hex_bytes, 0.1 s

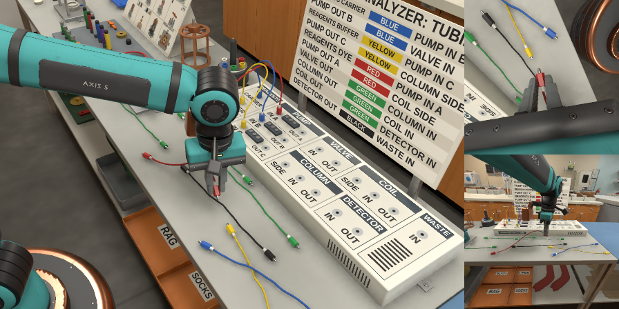R -32 654 663, -1 100 2, -97 0 -24, 14. Camera 769, 0 65 76, 100 0 0

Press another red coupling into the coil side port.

8207467D780F75185DFFF
